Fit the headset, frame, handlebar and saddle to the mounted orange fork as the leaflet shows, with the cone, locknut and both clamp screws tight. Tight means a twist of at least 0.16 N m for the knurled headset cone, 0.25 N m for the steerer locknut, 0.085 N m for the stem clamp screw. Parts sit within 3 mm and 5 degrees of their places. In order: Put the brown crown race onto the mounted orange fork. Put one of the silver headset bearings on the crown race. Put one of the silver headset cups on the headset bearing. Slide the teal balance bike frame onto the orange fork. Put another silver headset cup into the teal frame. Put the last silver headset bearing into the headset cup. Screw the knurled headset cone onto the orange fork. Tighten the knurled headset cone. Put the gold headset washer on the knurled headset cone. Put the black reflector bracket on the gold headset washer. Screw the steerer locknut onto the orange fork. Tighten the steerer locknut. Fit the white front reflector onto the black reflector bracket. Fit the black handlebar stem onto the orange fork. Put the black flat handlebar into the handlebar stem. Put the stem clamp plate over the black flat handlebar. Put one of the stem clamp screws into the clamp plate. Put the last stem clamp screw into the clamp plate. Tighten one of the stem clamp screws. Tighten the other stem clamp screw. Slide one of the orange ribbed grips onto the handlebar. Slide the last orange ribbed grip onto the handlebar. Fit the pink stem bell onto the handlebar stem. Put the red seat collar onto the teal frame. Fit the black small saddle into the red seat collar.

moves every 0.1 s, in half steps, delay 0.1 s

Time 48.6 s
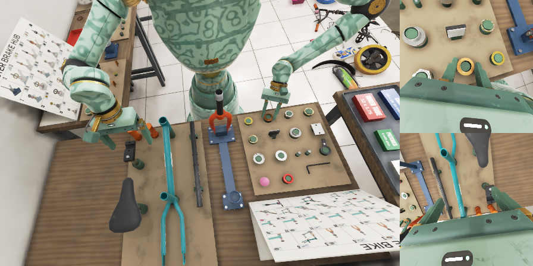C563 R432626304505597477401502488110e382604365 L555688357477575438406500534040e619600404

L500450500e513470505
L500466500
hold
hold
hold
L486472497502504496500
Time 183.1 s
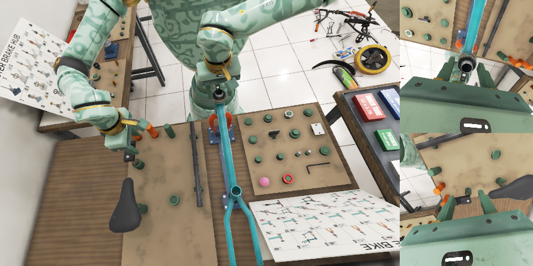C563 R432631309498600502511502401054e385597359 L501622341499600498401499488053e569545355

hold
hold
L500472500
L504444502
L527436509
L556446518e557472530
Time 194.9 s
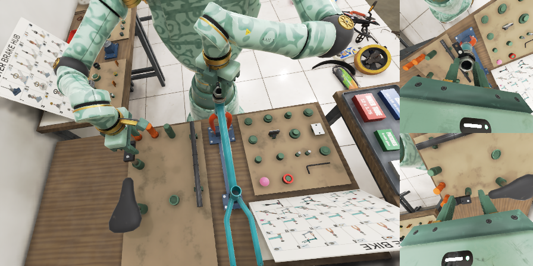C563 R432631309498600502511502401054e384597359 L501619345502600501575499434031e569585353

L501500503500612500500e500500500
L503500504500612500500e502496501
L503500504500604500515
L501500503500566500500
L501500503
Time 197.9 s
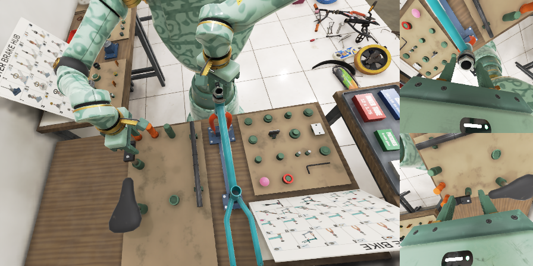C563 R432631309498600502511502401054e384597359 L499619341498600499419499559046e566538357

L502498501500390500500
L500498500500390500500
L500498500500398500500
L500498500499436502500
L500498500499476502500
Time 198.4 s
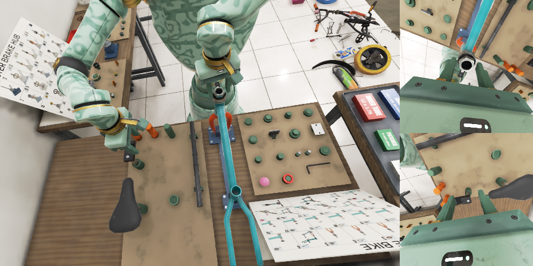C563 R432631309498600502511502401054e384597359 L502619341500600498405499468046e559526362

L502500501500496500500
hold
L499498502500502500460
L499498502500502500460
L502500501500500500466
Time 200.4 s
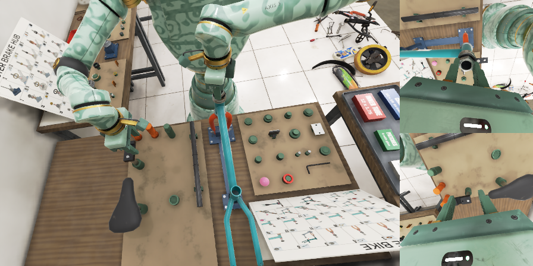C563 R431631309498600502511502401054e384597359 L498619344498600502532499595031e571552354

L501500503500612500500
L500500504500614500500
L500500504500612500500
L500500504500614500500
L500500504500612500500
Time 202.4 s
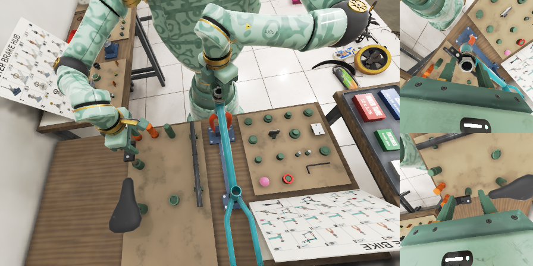C563 R432631309498600502511502401054e385597359 L502619346502600501569499427046e571577352

L501498503500388500500
L499498502500390500500
L500498500500390500500e502464501
L500498500499392502500
L500498500499390502500
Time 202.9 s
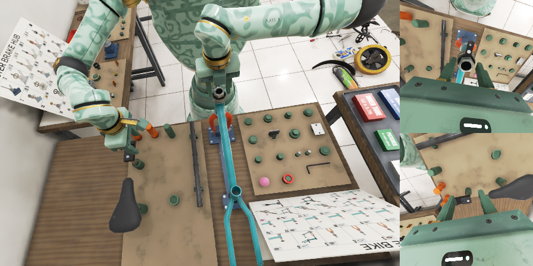C563 R432631309498600502511502401054e385597359 L499619346501600502598499520046e572565352

L501498503502390501500
L501498503502390501500
L499498502500388500500
L499498502500390500500
L499498502500390500500
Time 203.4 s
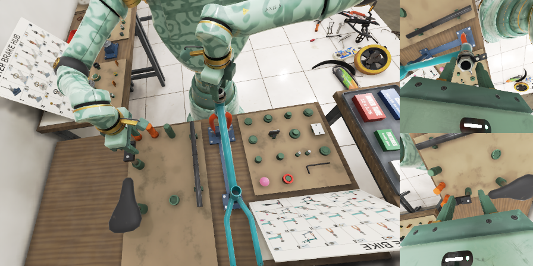C563 R432631309498600502511502401054e385597359 L498619344498600501536500593046e571553354

L500498500500390500500
L500500500500390500500
L502500501502390501500
L501498503502390501500
L499498502500390500500
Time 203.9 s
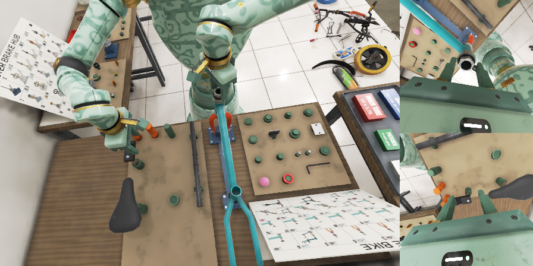C563 R432631309498600502511502401054e385597359 L499619342498600500440499580046e568542356

L499498502500392500500
L500498500500392500500
L502498501500390500500
L502498501500388500500
L499498502500390500500
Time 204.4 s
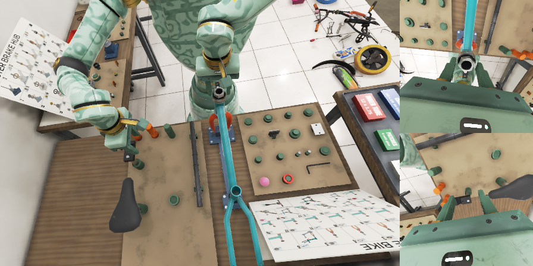C563 R432631309498600502511502401054e385597359 L501619341499600498400499492046e562530361

L499500502500398500500e480478512
L500500500500434500500
hold
hold
hold
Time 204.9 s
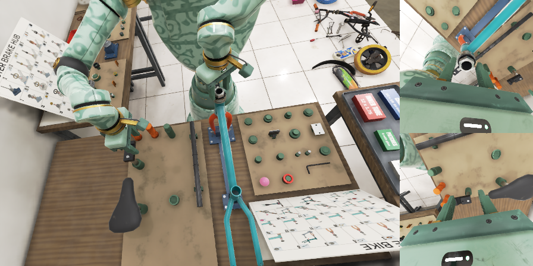C563 R432631309498600502511502401054e385597359 L502619342501600498422499437046e557524364

hold
hold
L501498503500500500460
L501498503500500500460
L502498501500500500466
hold
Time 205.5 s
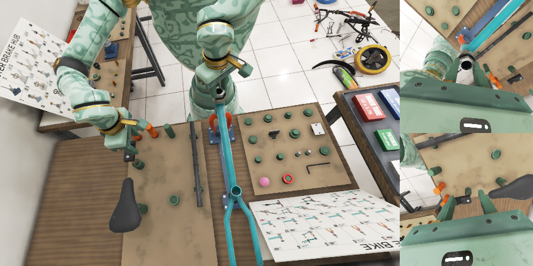C563 R431631309498600502511502401054e384597359 L502619342501600498422499438031e557524364

L502498501500524500500
L502498501500566500500
L501498503500598500500
L501498503500610500500
L501498503500610500500
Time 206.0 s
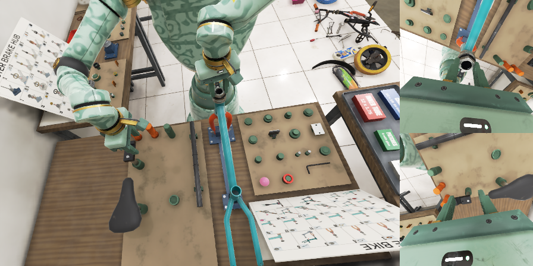C563 R432631309498600502511502401054e384597359 L501619341500600498401499483031e561529361

L501498503500610500500
L499498502500610500500
L499498502500610500500
L499498502500610500500
L499498502500608500500
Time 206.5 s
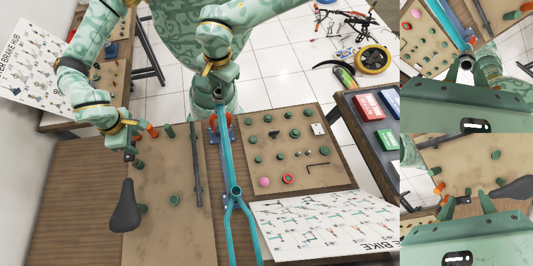C563 R432631309498600502511502401054e385597359 L499619342498600499433499574031e568541356

L499498502502610501500
L499498502502612501500
L498498504502610501500
L498498504502608501500
L498498504502608501500
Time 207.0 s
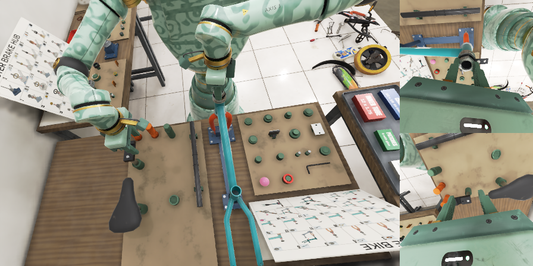C563 R432631309498600502511502401054e384597359 L498619344498600501527499596031e571553353

L500498504502610501500
L500498504502610501500
L500498504500610500500
L500498504500608500500
L500498504500612500500e496546498
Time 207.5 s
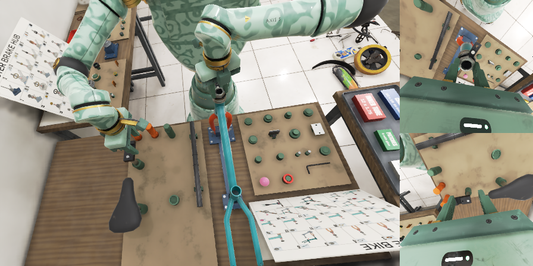C563 R431631309498600502511502401054e384597359 L499619345500600502596499529031e572564352

L500496504500610500500
L502496505501610498500
L502496505501610498500e493544501
L502496505500610500500
L502496505500610500500
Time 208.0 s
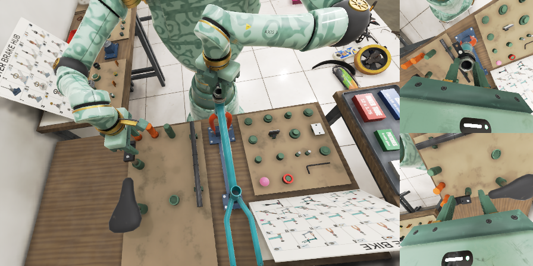C563 R431631308498600502511503401054e384597359 L501619345502600501576499436031e571576352

L502496505500610500500
L503496504500588500515
L503496504500544500500
hold
hold
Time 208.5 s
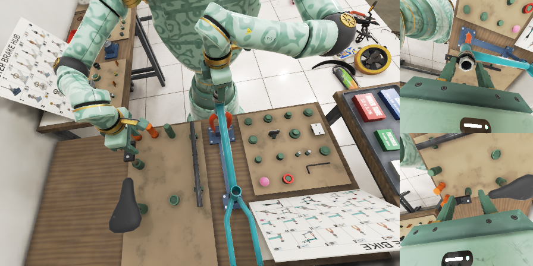C563 R432631309498600502511502401054e384597359 L503619344502600499517499401046e570584353

L499500502501474498500
L499500502501432498500e504478497
L501500503500402500500
L501498503500390500500
L500498500500390500500
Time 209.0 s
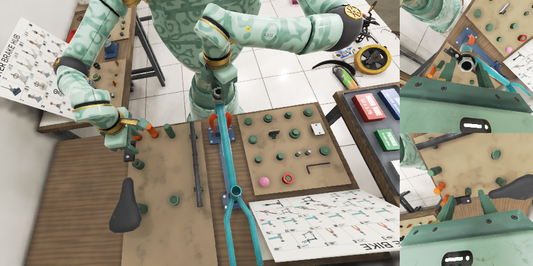C563 R432631309498600502511502401054e385597359 L502619346503600501564499423046e570580353

L500498500500390500500e505460498
L500500500500392500500
L499498502500388500500
L500498500500390500500
L502498501500390500500
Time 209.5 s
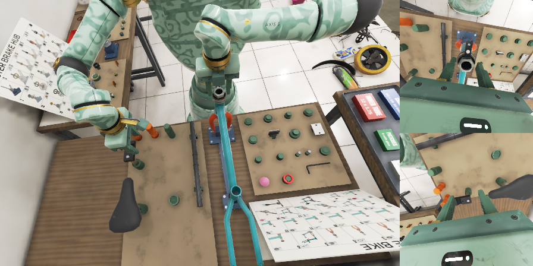C563 R432631309498600502511502401054e385597359 L500619346501600503599499513046e572568352

L502498501500390500500e501462503
L499498502500390500500
L499498502500388500500
L499498502500390500500
L501498503500390500500
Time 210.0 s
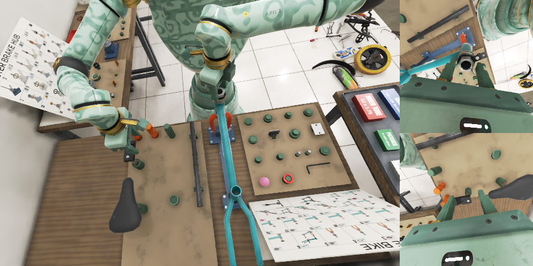C563 R432631309498600502511502401054e385597359 L498619344498600502542499591046e572557353

L501498503500392500500
L500498500500388500500
L500498500500390500500
L499498502500390500500
L501498503500390500500
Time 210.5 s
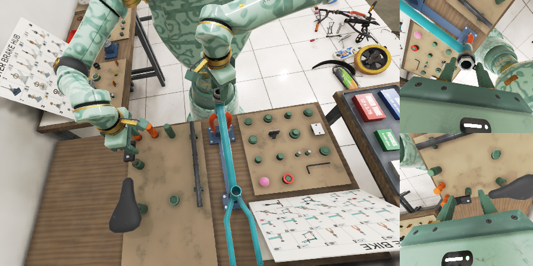C563 R432631309498600502511502401054e385597359 L499619342498600499446499584046e569545355

L502498501500390500500
L500498500500390500500
L499498502500390500500
L499500502500390500500
L500500500500390500500
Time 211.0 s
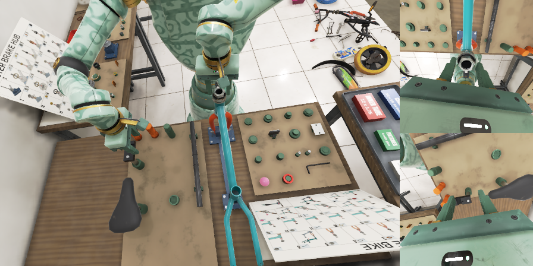C563 R432631309498600502511502401054e385597359 L501619341500600498400500500046e563533359

L500498500499390502500
L502498501499416502500
L502498501500456500500
hold
hold
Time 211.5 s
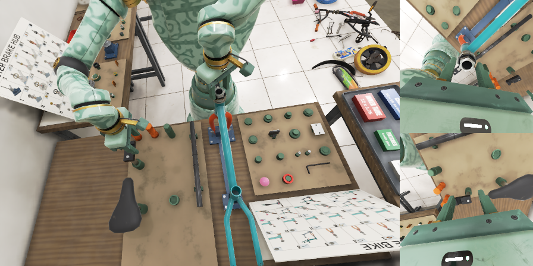C563 R432631309498600502511502401054e385597359 L502619342501600498424499435046e557524364

hold
L499498502500502500460
L499498502500502500460
L499500502500500500465
hold
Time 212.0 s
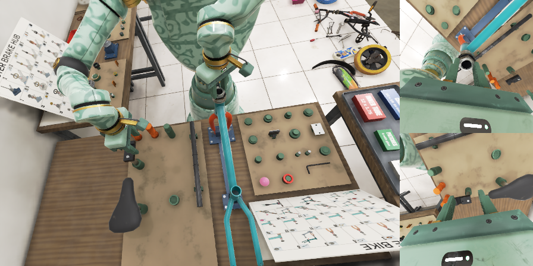C563 R431631309498600502511502401054e384597359 L502619342501600498423499436031e557524364

L502500501500524500500
L501500503500568500500
L501500503500598500500
L502500501500608500500
L502500501500612500500
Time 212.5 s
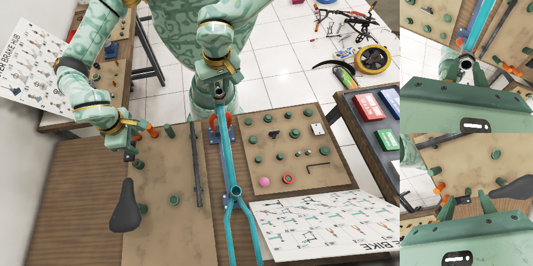C563 R432631309498600502511502401054e384597359 L501619341500600498402499481031e561529361

L502500501500612500500
L501500503500612500500
L499500502500610500500
L499500502500610500500
L499500502500612500500
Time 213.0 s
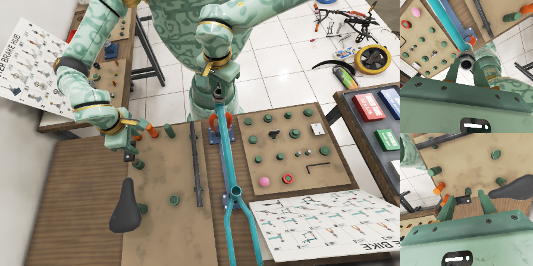C563 R432631309498600502511502401054e384597359 L499619342498600499432499573031e568541356

L499500502500610500500
L499500502500610500500
L499500502500612500500
L499500502500612500500
L498500504500610500500
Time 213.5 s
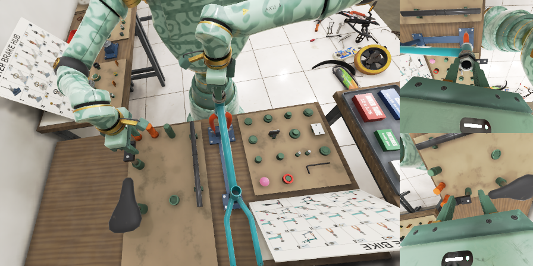C563 R432631309498600502511502401054e385597359 L498619343498600501525499597031e571553354

L498500504500612500500
L500500504500612500500
L500502504500610500500
L500500504500610500500
L500500504500612500500e496550498
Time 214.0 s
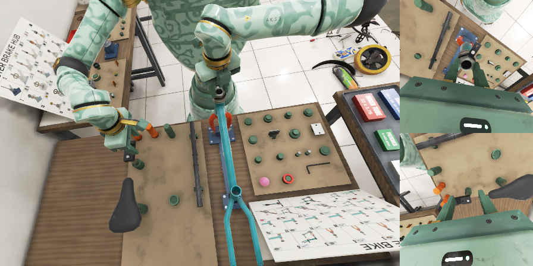C563 R431631309498600502511502401054e384597359 L499619345500600502595499531031e572564352

L500500504500612500500
L500500504500610500500
L500500504500612500500
L502502505500610500500e492544503
L502502505500610500500
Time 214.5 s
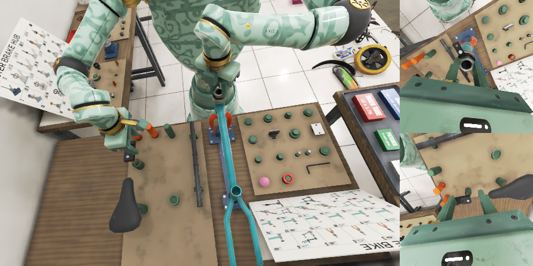C563 R431631309498600502511502401054e384597359 L501619345502600501577499436031e571576352

L502502505500612500500e487548504
L503502504500588500515
L503502504500546500500
hold
hold
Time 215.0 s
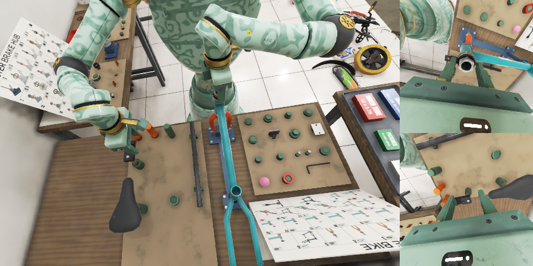C563 R432631309498600502511502401054e385597359 L503619345502600499517499401046e570585353

L497498501500476500500
L499498502500432500500
L502498501500402500500e509462496
L499498502500390500500
L499498502500388500500
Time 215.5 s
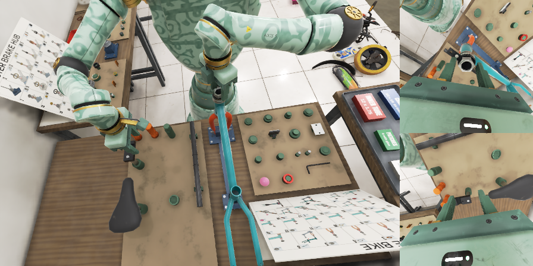C563 R432631309498600502511502401054e385597359 L502619346502600501563499423046e571580353

L500498500500390500500e505458498
L502498501500392500500
L502498501500390500500
L500498500500390500500
L499498502500390500500
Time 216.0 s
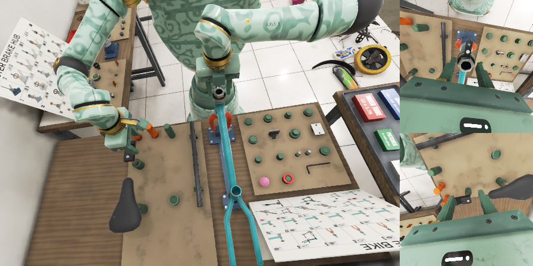C563 R432631309498600502511502401054e385597359 L500619346501600502599499512046e572569352

L499498502500390500500e499462502
L501498503500390500500
L502500501500390500500
L500498500500390500500
L499498502502392501500
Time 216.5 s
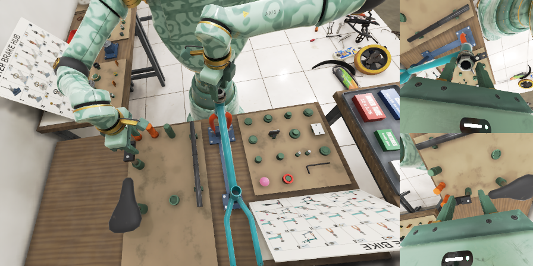C563 R432631309498600502511502401054e384597359 L498619344499600501543499590046e572557353

L499498502500388500500
L500500500500390500500
L500498500500392500500
L499498502500392500500
L501498503500390500500
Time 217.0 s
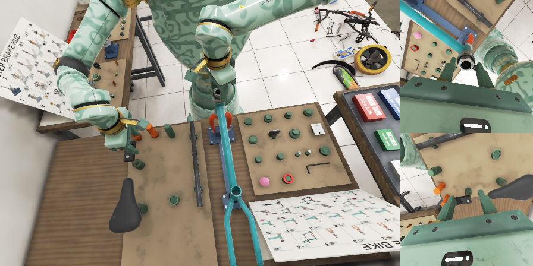C563 R432631309498600502511502401054e384597359 L499619342498600500446499584046e569545355

L502498501500390500500
L500498500500390500500
L499498502500390500500
L499500502500388500500
L502500501499388502500
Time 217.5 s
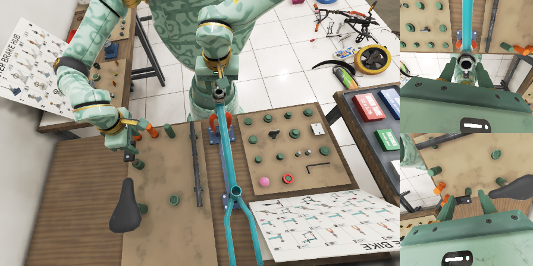C563 R432631309498600502511502401054e384597359 L501619341499600498400499500046e563533359

L502498501500390500500
L502498501500414500500
L500498500500456500500
hold
hold
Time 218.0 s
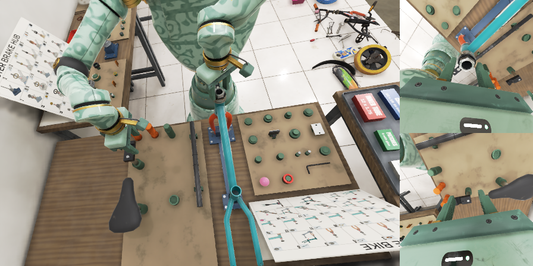C563 R431631309498600502511502401054e384597359 L502619342501600498424499435046e557524364

L499500502
L499500502500502500460
L499500502500500500460
L500498500500500500465
hold
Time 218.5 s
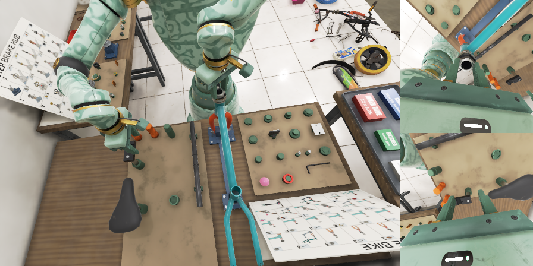C563 R431631309498600502511502401054e384597359 L502619342501600498424499435031e557524363

L501498503500524500500
L501498503500568500500
L501498503500600500500
L501498503500608500500
L501498503500610500500
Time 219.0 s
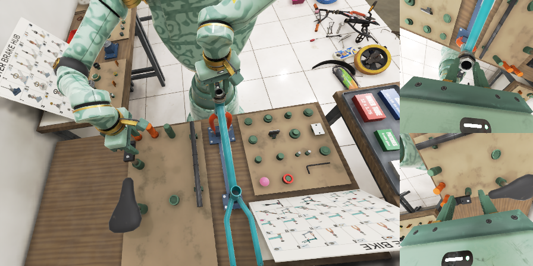C563 R432631309498600502511502401054e384597359 L501619341500600498402499481031e561529361

L501498503500612500500
L501498503500610500500
L501498503500610500500
L501498503502610501500
L501498503502612501500
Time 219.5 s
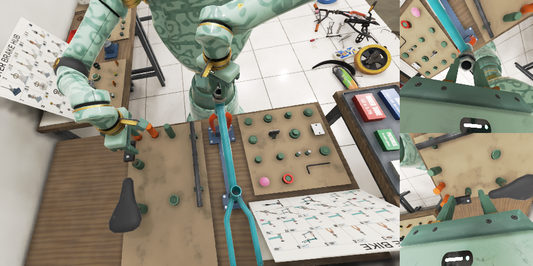C563 R431631309498600502511502401054e384597359 L499619342498600499432499573031e568542356

L501498503502610501500
L500498504502608501500
L500498504502608501500
L500498504502610501500
L500498504502612501500
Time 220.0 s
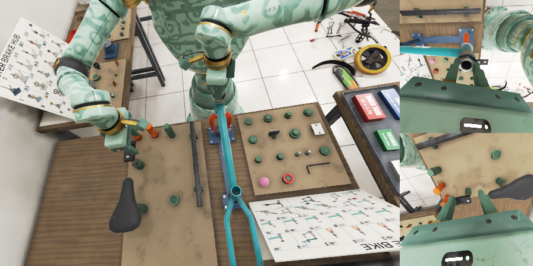C563 R432631309498600502511502401054e384597359 L498620344498600501525499597031e571553353

L500498504502610501500
L500498504502610501500
L500498504503610499500
L500498504501610498500
L500496504501612498500e496548498
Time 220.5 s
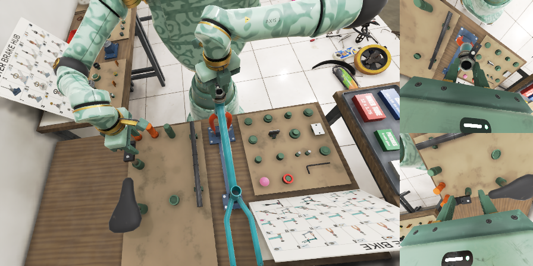C563 R431631309498600502511502401054e384597359 L499620345500600502595499531031e572565352

L500496504501612498500
L500496504501612498500
L500496504500612500500
L500496504500612500500
L502496505501610498500
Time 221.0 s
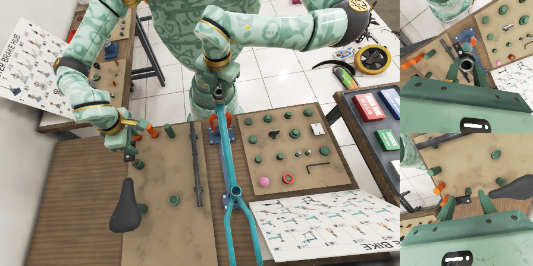C563 R431631309498600502511502401054e384597359 L501620345502600501577499436031e571577352

L502496505501612498500e488544505
L503496504500590500515
L503496504500546500500
hold
L499500502
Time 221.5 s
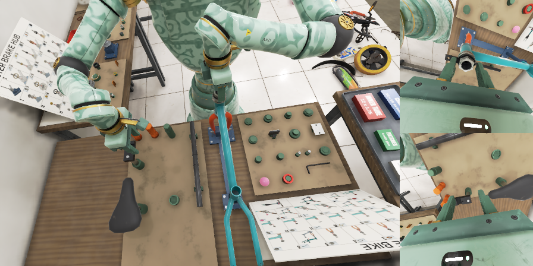C563 R432631309498600502511502401054e385597359 L503619345502600499518499402046e569586353

L497502501501476498500
L499500502500434500500
L501498503500402500500
L502498501500390500500
L500498500500390500500e508460497
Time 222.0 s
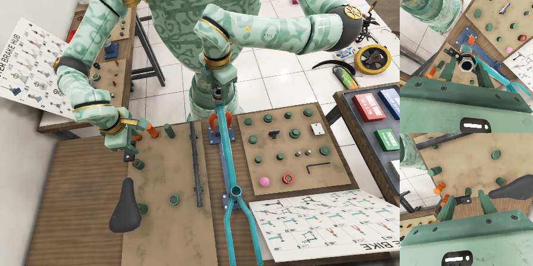C563 R432631309498600502511502401054e385597359 L502619346503600501564499423046e570580353

L500498500500390500500
L501498503500388500500
L502498501500388500500
L500498500500390500500
L500498500500390500500e502462501
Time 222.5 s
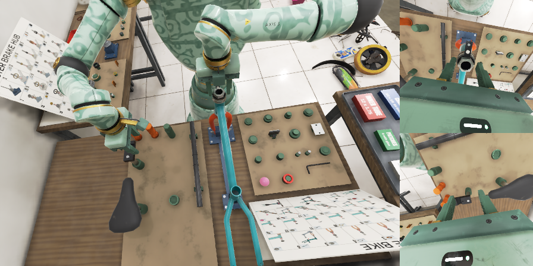C563 R432631309498600502511502401054e385597359 L500619346501600503599499513046e572568352

L499498502500390500500
L499498502500390500500
L499498502500390500500
L501498503500390500500
L502498501500390500500
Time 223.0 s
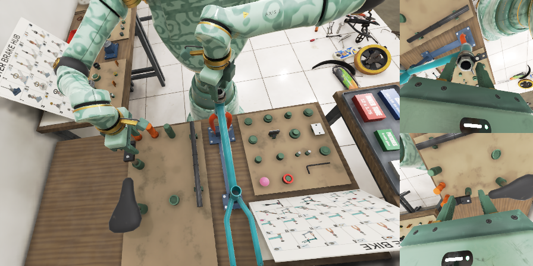C563 R432631309498600502511502401054e384597359 L498619344498600502542499591046e572557353

L500498500500390500500
L499500502500390500500
L499498502500392500500
L502498501500390500500
L502498501500390500500
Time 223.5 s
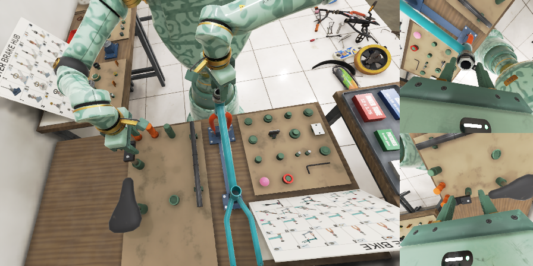C563 R432631309498600502511502401054e384597359 L499619342498600500446499584046e569545355

L500498500500392500500
L499498502500390500500
L499500502500390500500
L499500502500390500500
L500498500500390500500
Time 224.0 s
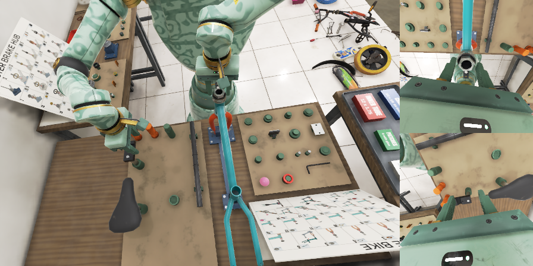C563 R432631309498600502511502401054e384597359 L501620341499600498400499499046e564533359

L500498500500390500500
L502498501500412500500
L502498501500458500500
hold
hold
